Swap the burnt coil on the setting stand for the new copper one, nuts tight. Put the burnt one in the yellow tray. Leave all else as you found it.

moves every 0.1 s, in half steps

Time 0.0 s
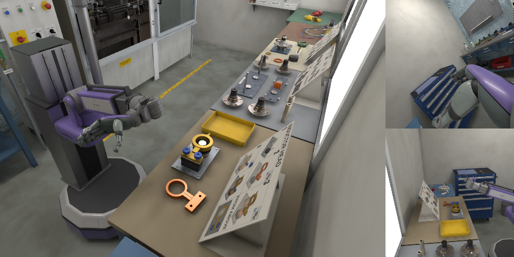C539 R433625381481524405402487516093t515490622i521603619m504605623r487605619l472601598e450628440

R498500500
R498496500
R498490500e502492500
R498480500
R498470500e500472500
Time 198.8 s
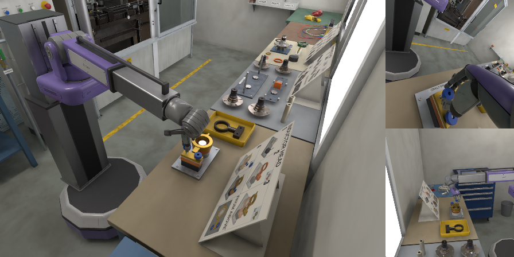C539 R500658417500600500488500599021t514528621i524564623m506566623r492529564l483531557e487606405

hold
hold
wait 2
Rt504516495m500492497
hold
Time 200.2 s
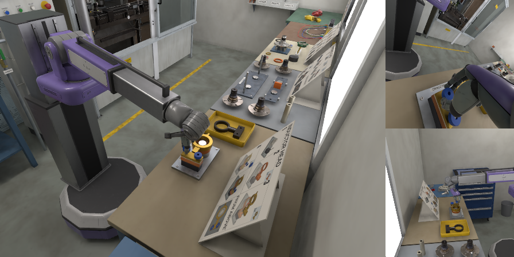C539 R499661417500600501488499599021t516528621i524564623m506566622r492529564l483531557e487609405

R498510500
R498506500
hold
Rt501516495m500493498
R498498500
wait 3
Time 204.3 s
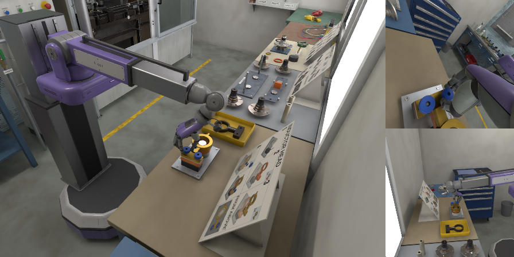C539 R500662416502600498401502484023t516527622i524564623m507566623r492529564l483531557e503609437

R498500502502482500500m500501500r500499500
R500500502502466502500t500499500i500501500m500501500r500500499
R500498502502432502500t499498500i500502500m500503500r500500499
R500498502500398502500t499495500i500507500m500506500r500500503l500500502
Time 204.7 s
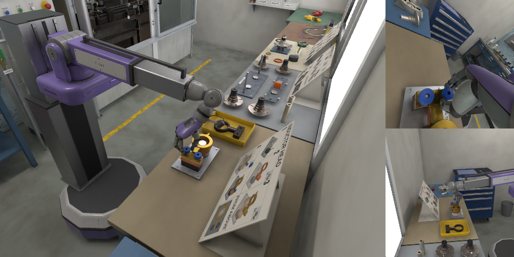C539 R500662416501600500412501453028t516525622i524567623m507569623r492529565l483531557e500609442

R498498502500380502500t499496500i500507500m500506500r499501505l500499506
R496498501498374502500r500501505l500501507
R496496499498372500500l500500506
R496496501498372500500r500501503l500501507
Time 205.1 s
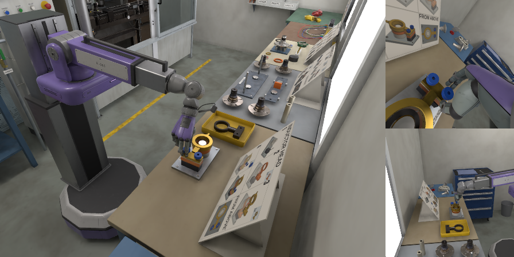C539 R500662417500600501478501403037t516521622i524574623m507574623r492530571l482531564e483609454

R496498501498374498500r499501503l500501506
R496498499498376498500r499501503l500502506
R496496499498380498500r499501503l500501502
R496496499499384496500r500501503l500501502
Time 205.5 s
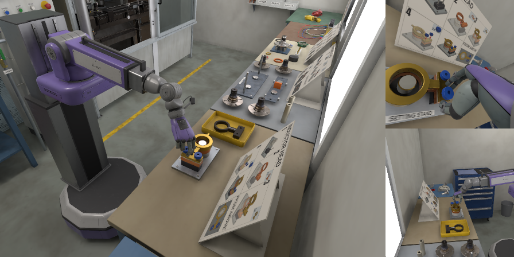C539 R500662417498600501557501418037t516521622i524574623m507574623r491531576l481532569e462609451

R496498497501386496500r500500502
R497496495501386496500
R499496496500384498500l501500501
R500496498502378498500
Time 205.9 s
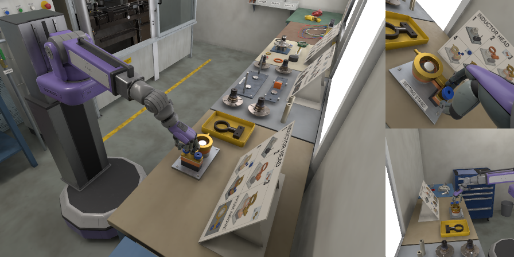C539 R500662417498600499598502482037t516521622i524574623m507574623r491531578l482532570e453609437

R500498498503376496500
R498498498503372496500
R498498498502374498500
R500496498504374501500
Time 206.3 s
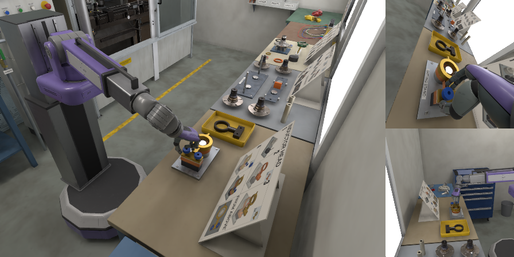C539 R500662417500600499578501562037t516521622i524574623m507574623r491531578l482532570e460609417

R500496498504374501500
R498498498504374501500
R498498500500374500500
R498498500496374497500
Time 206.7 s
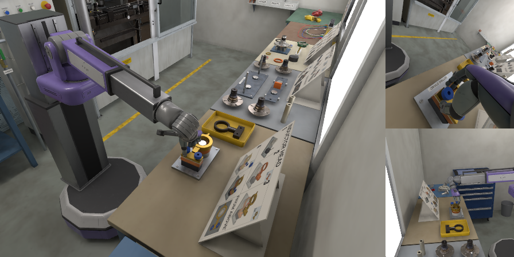C539 R500662417502600499505501600037t516521622i524574623m507574623r491531578l482532570e480610406

R498496500496404497500
R498496500498450500500
hold
hold
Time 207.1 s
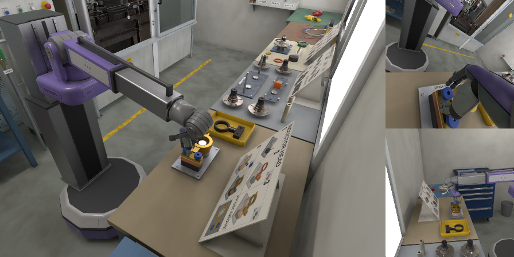C539 R500662417503600498472503596037t516521622i524574623m507574623r491531578l482532570e490609408

Ri500501500
R498498500500502500500t499503500i500497500m500497500
R498498500500504500500t499507500i500494500m500493500
R498498500500506500500t500509500i500491500m500490500
R498498500500506500500t500510500i500490499m500490500
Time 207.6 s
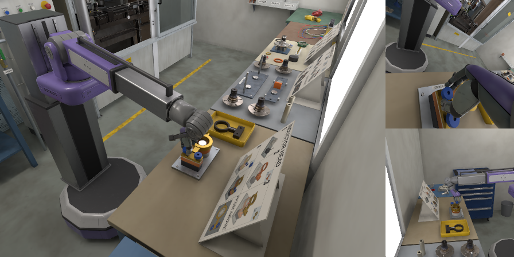C539 R500662417503600498475503597026t515527622i524568623m507567623r491531578l482532570e489609407

R498498502500506500500t501502500i499500500m500500499r500500499
R498498502500508500500t501508497i499499499m499498498r500499496l501500497
R498498500502518500500t502516494i498496499m499494497l502499496
R498498500502534502500t502516494i499494499r500499496
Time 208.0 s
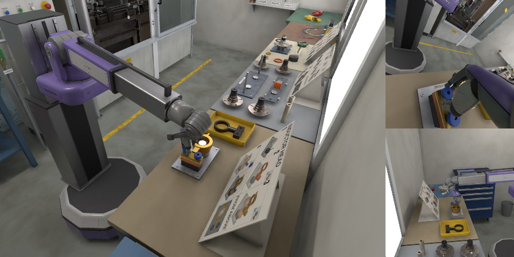C539 R500662416502600498481502598023t514528622i523566622m506566622r491531576l482532568e488609407

R498498502502568502500t502517494i499492498m500492497r500499496l502499496
R498498502502600502500i499491498m500491497r500499496l501499496
R498498502504620501500r500499496l501499496
R498496502504624499500r500499496l501499496
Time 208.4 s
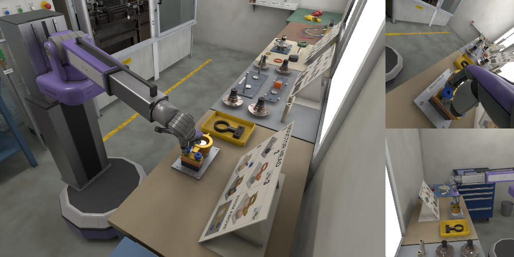C539 R500662416499600499539501592021t514529621i523566622m506565622r492529572l483530563e475609407

R498496502502626498500m500493498r500499496l501500497
R498498502500626498500r500499496
R498498502498626498500i499493499r500499496l500501498
R498498502498626498500
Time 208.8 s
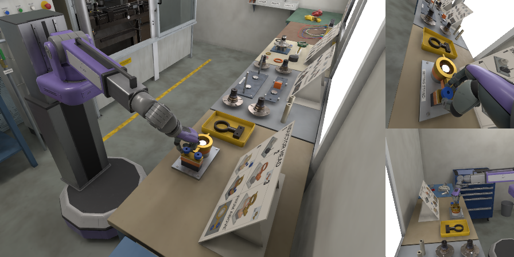C539 R500662416499600501591501541021t514529621i524566622m506565622r492528568l484530559e457609421

R498498502496624499500r500500496l500501499
R498498502496620499500
R500498502496616499500
R500498502496614497500
